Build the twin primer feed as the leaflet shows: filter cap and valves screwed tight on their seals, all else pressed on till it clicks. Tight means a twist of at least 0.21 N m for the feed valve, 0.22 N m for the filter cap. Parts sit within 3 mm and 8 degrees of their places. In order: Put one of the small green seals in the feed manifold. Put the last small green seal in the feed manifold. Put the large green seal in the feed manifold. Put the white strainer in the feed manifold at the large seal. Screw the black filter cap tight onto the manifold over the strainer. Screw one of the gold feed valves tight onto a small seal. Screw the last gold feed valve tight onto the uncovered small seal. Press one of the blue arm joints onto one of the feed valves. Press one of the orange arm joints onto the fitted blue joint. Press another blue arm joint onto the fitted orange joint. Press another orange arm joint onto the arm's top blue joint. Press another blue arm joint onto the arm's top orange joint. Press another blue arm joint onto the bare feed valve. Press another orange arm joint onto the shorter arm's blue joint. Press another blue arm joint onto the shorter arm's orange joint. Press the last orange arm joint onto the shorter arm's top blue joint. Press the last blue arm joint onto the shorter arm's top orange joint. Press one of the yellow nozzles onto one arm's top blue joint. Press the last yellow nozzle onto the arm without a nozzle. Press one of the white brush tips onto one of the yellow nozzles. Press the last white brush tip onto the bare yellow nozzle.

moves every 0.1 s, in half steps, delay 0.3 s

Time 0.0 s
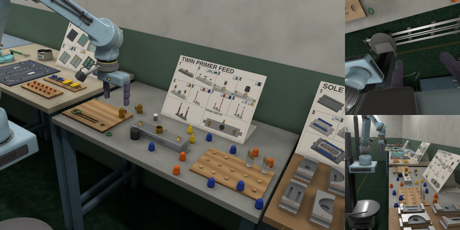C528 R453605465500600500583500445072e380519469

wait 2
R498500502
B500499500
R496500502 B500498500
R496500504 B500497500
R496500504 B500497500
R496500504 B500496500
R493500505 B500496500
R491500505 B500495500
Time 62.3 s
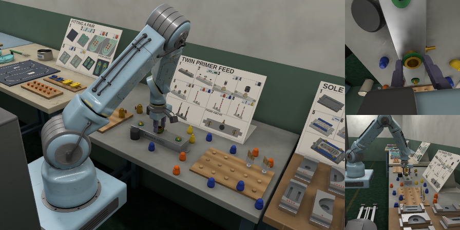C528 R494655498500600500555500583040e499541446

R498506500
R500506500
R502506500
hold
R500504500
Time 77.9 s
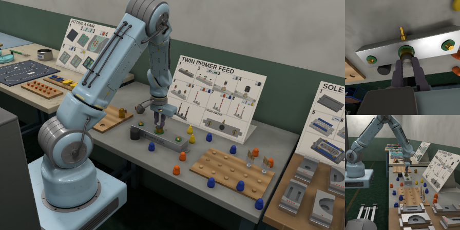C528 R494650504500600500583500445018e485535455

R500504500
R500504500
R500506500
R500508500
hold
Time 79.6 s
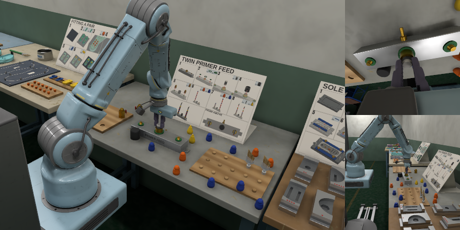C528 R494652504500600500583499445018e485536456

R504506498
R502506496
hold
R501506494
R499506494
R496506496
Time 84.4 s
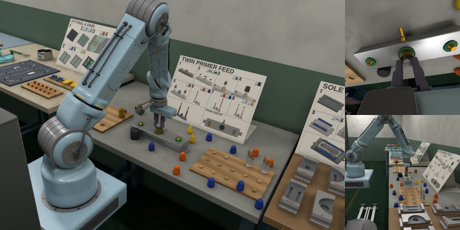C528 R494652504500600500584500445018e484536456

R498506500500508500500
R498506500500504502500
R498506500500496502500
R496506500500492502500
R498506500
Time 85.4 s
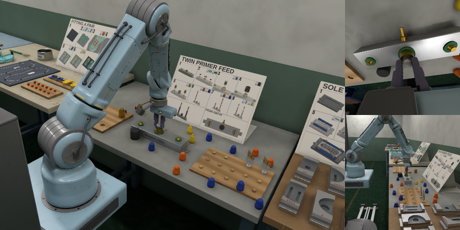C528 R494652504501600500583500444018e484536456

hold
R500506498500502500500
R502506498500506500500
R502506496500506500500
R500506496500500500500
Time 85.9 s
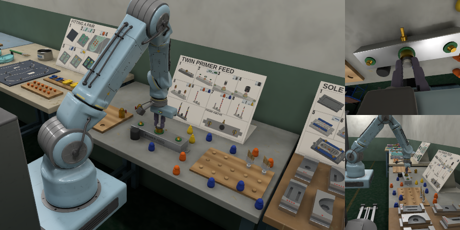C528 R494652504500600500584500446018e485536456

R500506496500494500500
R498506498
hold
R498506498498506500500
R498506500500508502500
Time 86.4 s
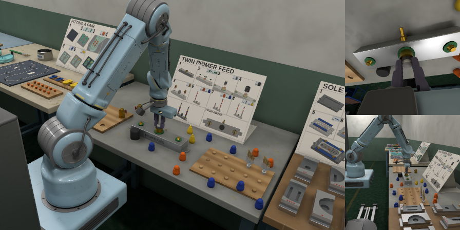C528 R494652504500600501584500446018e484535455

R496506502500502502500
R496506502500494502500
R498506504500492500500
R498506504500498502500
R500506502500506502500
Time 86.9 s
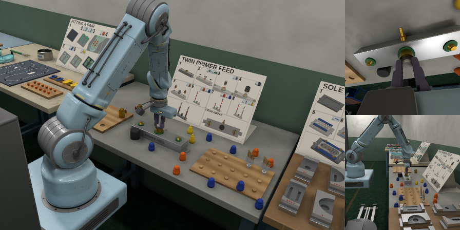C528 R494652504500600500583500444018e484535456

R500506504502508500500
R502506502502504500500
R502506502500496500500
R502506500500492500500
R504506500
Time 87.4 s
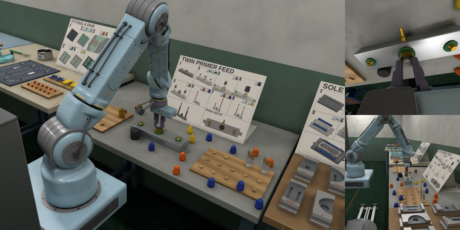C528 R494652504500600500582500443018e484536456

R504506498502502500500
R502506496500508500500
hold
R499506494500498500500
R499506494500494502500
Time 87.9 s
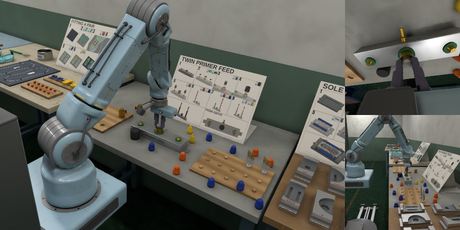C528 R495652504500600500583500444018e484536456

R496506496
hold
R494506497498506500500
hold
R492506497
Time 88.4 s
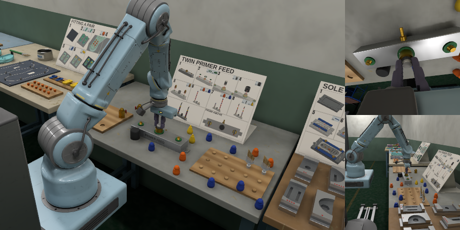C528 R495652504500600501584500446018e484535455

R492506499500496502500
R492508501500494502500
R492506501500498504500
R492506503500504504500
R492506503500508502500
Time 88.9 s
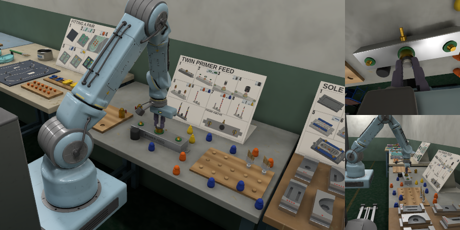C528 R494652504501600501584499445018e483535456

R493506505500504502500
R493506505500496502500
R496506504502494502500
R498506502502496502500
R500506502
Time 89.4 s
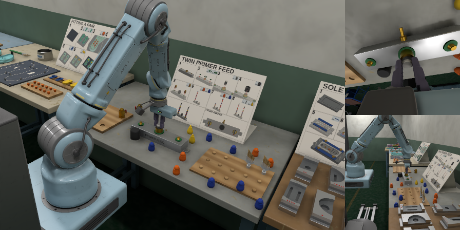C528 R494652504501600499583499444018e483535456

R502506500
R502506498
hold
R502506498500498500500
R504506500
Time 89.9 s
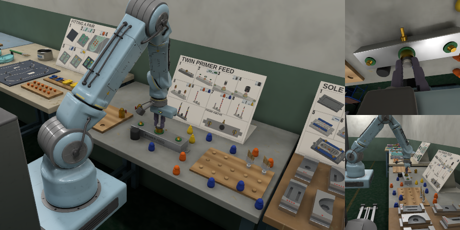C528 R494652504500600500584500446018e484536456

R504506498500504500500
R504506498500508500500
R504506498
R504506498498500500500
R502506496500494500500
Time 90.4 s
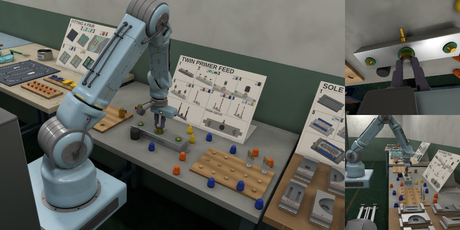C528 R495652504500600501583500445018e485536456

R503506494500494500500
R501506494500500500500
R501506494498506500500
R501506494498508500500
R499506494498502502500
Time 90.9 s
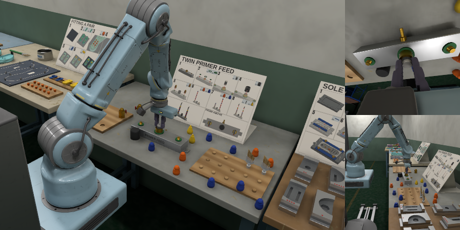C528 R495652504500600501584501446018e485536455

R497506492498496502500
R499506494498494500500
R499508494498498500500
R499506494498506502500
R497506494498508502500
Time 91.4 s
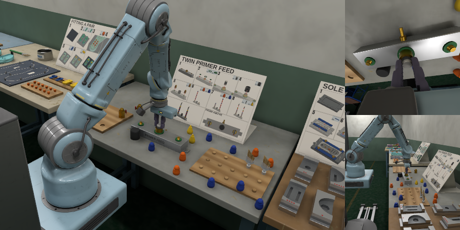C528 R495652504500600501584500446018e484535455

hold
R499508494498498502500
R497508494498494502500
hold
R496506496498502502500
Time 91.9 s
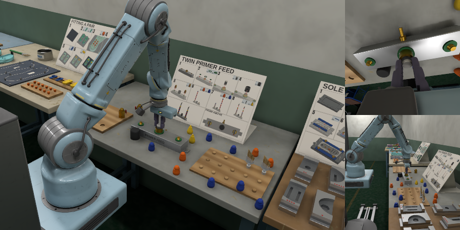C528 R494652504501600501583500444018e484535456

R499506494498508502500
hold
R498508496498500502500
R497508494498494502500
R499506494
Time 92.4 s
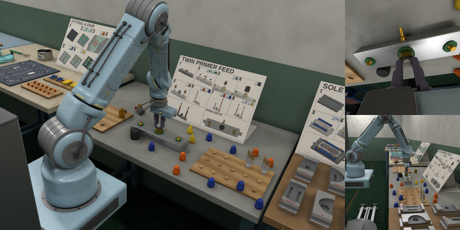C528 R494652504500600501583500444018e484535456

R499506494500500502500
R499506492500506502500
R499508492498508500500
R497508494498502500500
R497506492498496502500
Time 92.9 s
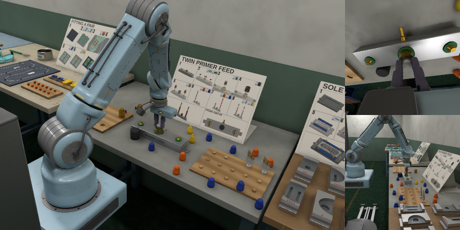C528 R494652504500600501583501445018e484535455

R497506492498494502500
R495508491498498502500
R495508493498506502500
R497508494498508502500
R498506496
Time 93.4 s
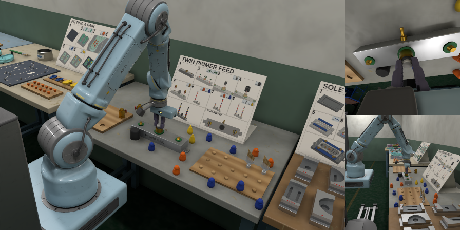C528 R494652504501600501584500446018e484535455

R498508498
R498510498
R500510498500500500500
R500512498
R500512498500500500500
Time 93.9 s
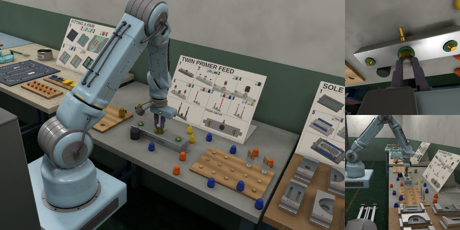C528 R494652504501600501583500444018e484535456

R500512498498500500500
hold
hold
R500500500500500500500
hold
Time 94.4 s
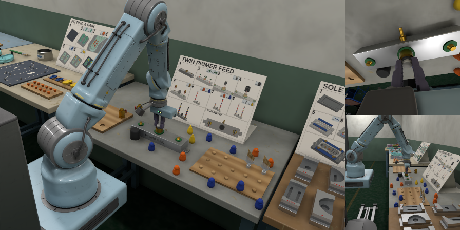C528 R494652504501600500583499444018e483535456

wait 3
R500502500
R500504500
R502506500
R502508500
R502510500
hold
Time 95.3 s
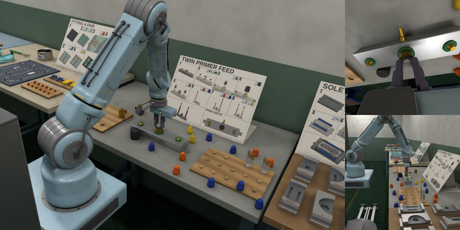C528 R494652504501600500583499444018e483535456

R500514500
R500516500
R500516500
R500518500
R500518500
R500520500
hold
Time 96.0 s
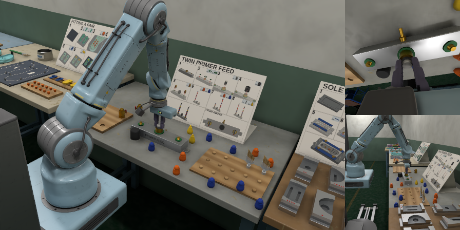C528 R494652504502600500583499444018e483535457

R500500500
hold
R500502500
hold
hold
hold
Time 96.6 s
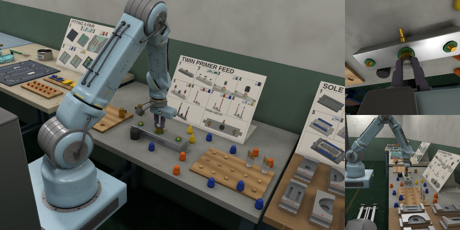C528 R494652504502600501583499444018e483535457

R500500500
R500498500
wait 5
R500502500
hold
hold
hold
R500500500500500500515
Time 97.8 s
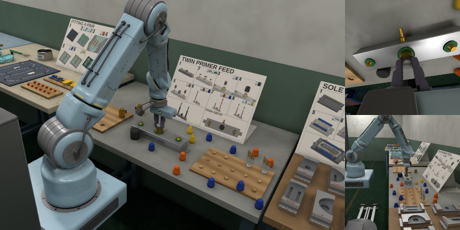C528 R494652504501600500583499444018e483535457

R500500500500500500512
hold
hold
hold
hold
hold
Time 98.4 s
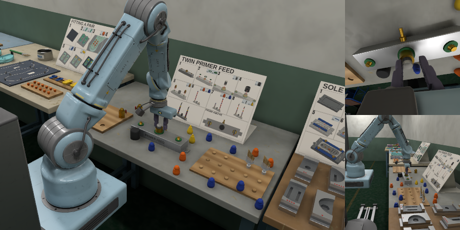C528 R494652504501600500583499444033e483535457

hold
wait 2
R500488500
R498474502500500500504
R490460501
R480456502500500500509
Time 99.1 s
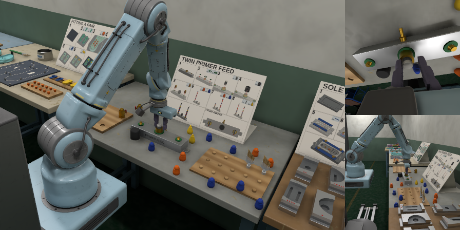C528 R494652504501600500583499444030e483535457

R461468505
R443484505500498502508
R435496506
R435500506500500502506
R433504504
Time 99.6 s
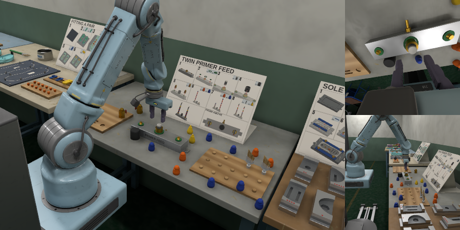C528 R486643505501600501583499444048e476529453

R437508504
R447522503
R466536503500498502500
R484538501
R494530501500500500500
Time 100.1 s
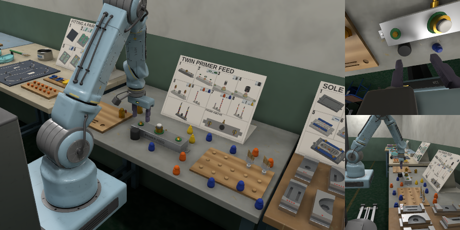C528 R469645506500600501583500444054e468528457

R498518500
R500506500
hold
hold
hold
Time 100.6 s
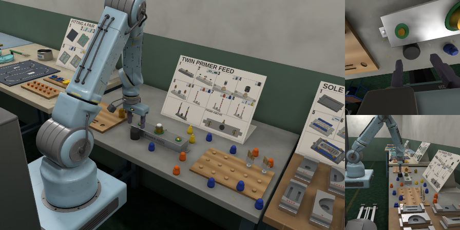C528 R467652506500600500583500445054e468531462

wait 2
R500504500
R500510500
R500514502
R500518502
R500522500
R500526500
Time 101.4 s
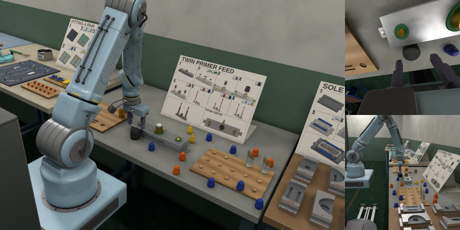C528 R467653506500600500583500445054e468532463

R500526502
R500528500
R500524500
R500520500
R500516500
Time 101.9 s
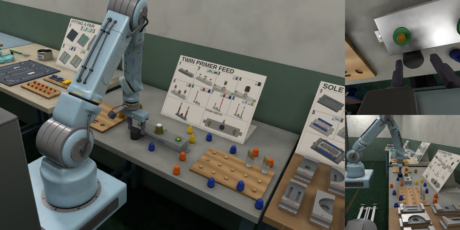C528 R467660506500600500583500445054e469536469

R500510500
R500504500
R500502500
hold
hold
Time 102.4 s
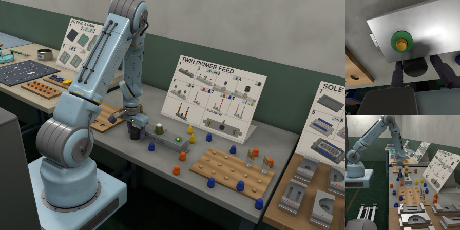C528 R467664506500600500583500445054e469538472

R500500500500500500490
hold
hold
hold
R500500500500500500488
hold
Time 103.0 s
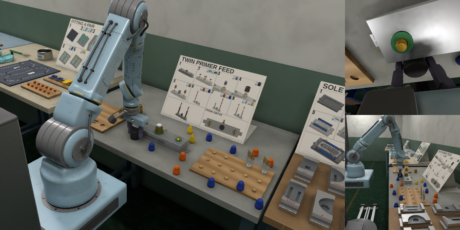C528 R467664506500600500583500445044e469539472

hold
hold
hold
R500500500500500500490
hold
hold
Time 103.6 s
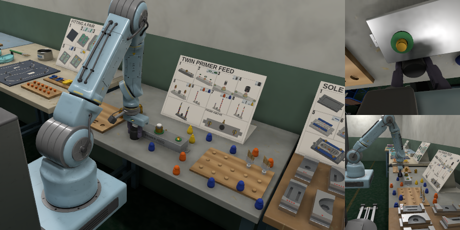C528 R467664506500600500583500445039e469539472

R500496500
R500492500
R500486498
R498482498
R498480500e506488482
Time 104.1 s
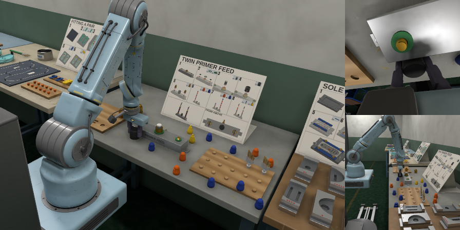C528 R467663506500600500583500445039e469538472

R498478500
R500476500
R498474500
R500474500
R500476498500498500500
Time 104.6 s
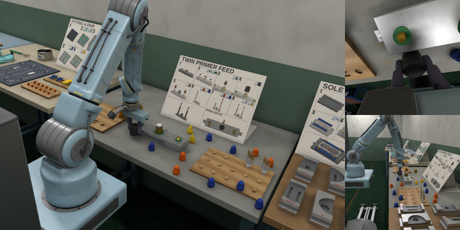C528 R467658506500600500583500445039e469535468

R500476500500484500500
R500478500500470500500
R500478500500462500500
R500478500500462500500
R500478500500462500500
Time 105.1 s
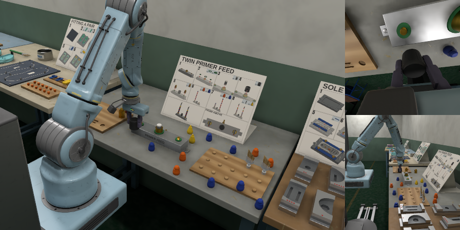C528 R467651506500600500588500452039e469532462

R502478500500462500500
R506478499500462500500
R510480497500462500500
R514484497500462500500
R518488496500462500500
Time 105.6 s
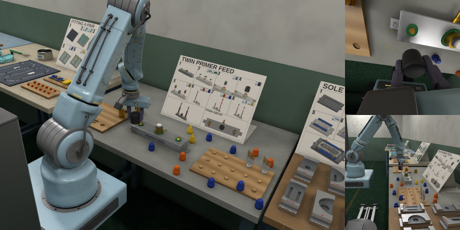C528 R467645506500600500599500486039e471529457

R520492496500462500500
R521496494500462500500
R521498494500462500500
R521498494500462500500
R521498494500464500500e528508484
